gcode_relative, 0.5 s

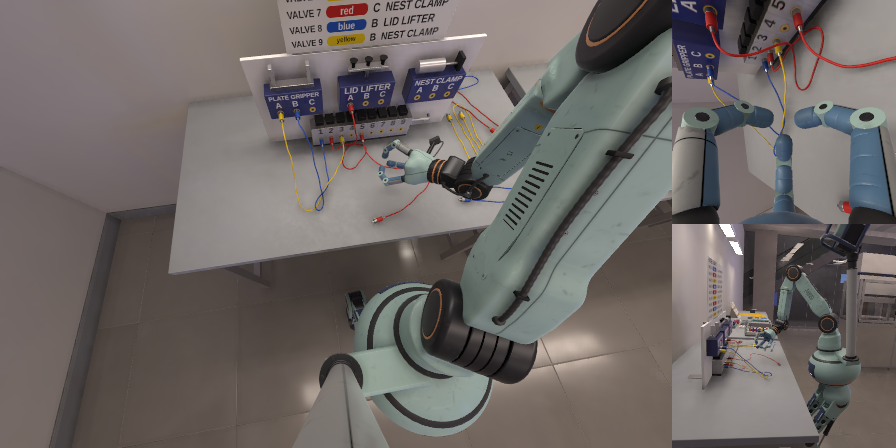R 417 -5 113, 64 60 -48, -52 -12 -85, 24, tips 0 -20 133, 17 10 132, -18 10 133. Base. Head -9 68. Camera 28 201 661, 37 -6 -93, -16 -99 0

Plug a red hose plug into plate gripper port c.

G91 G1 X-53.0 Y-8.1 Z2.5 A-9.4 B-0.7 C22.8 S25.0
